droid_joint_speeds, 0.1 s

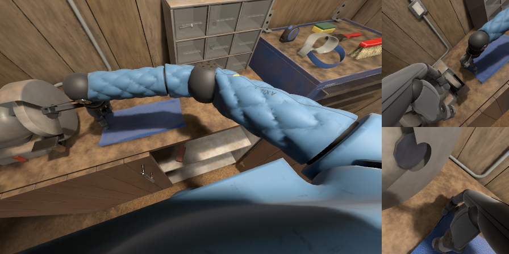R joints 88 -16 -89 63 53 -71 74, 528 215 874, -14 11 -98, 97 21 -11, 34, tips 17 11 124, 26 77 125, 6 44 73, -13 40 65. L joints 119 87 -64 134 103 -98 41, 346 348 1135, -7 1 -100, -99 15 7, 34, tips 16 -22 123, 26 -72 125, 6 -72 124, -15 -73 121. Torso joints 297. Camera 146 -19 1285, 51 -17 -84, -31 -95 0

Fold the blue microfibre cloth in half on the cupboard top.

[-0.02, -0.02, -0.01, 0.04, -0.10, -0.18, 0.33, 0.58, 0.000, 0.017, 0.000, 0.000, 0.000, 0.000, 0.000, 0.000, 0.000, 0.000, 0.000, 0.000, 0.00, 0.00, 0.00, 0.00, 0.00, 0.00, 0.00, 0.64, 0.000, 0.000, 0.000, 0.000, 0.000, 0.000, 0.000, 0.000, 0.000, 0.000, 0.000, 0.000, 0.000]
